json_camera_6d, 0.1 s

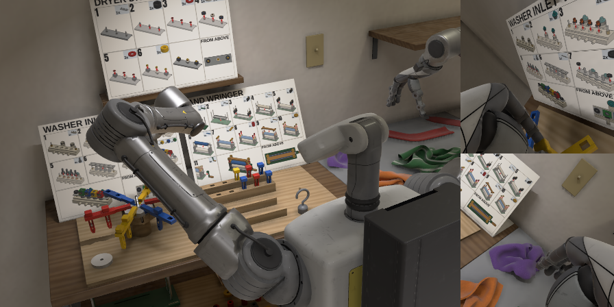R 528 -139 1563, 8 90 42, -46 -34 82, 104, tips 9 -10 133, 25 112 135, 7 113 135, -11 113 131. L -249 46 1501, 5 92 40, 98 3 -18, 3, tips 16 -37 134, 17 -64 135, 7 -48 68, -11 -47 60. Base. Camera 826, -8 -90 -42
{"right": {"position": [0.528, -0.139, 1.563], "rotation": [-0.885, 0.256, -0.388, -0.458, -0.342, 0.820], "gripper": 0.104, "thumb": [0.009, -0.010, 0.133], "index": [0.025, 0.112, 0.135], "middle": [0.007, 0.113, 0.135], "ring": [-0.011, 0.113, 0.131]}, "left": {"position": [-0.249, 0.046, 1.501], "rotation": [0.172, -0.402, 0.899, 0.984, 0.026, -0.176], "gripper": 0.003, "thumb": [0.016, -0.037, 0.134], "index": [0.017, -0.064, 0.135], "middle": [0.007, -0.048, 0.068], "ring": [-0.011, -0.047, 0.060]}, "base": [0.000, 0.000, 0.000]}

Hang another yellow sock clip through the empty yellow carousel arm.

{"right": {"position": [0.528, -0.139, 1.563], "rotation": [-0.885, 0.256, -0.388, -0.458, -0.341, 0.821], "gripper": 0.104, "thumb": [0.009, -0.010, 0.133], "index": [0.025, 0.112, 0.135], "middle": [0.007, 0.113, 0.135], "ring": [-0.011, 0.113, 0.131]}, "left": {"position": [-0.247, 0.059, 1.505], "rotation": [0.172, -0.402, 0.899, 0.984, 0.026, -0.176], "gripper": 0.000, "thumb": [0.020, -0.066, 0.122], "index": [0.023, -0.035, 0.122], "middle": [0.007, -0.048, 0.068], "ring": [-0.011, -0.047, 0.060]}, "base": [0.000, 0.000, 0.000]}
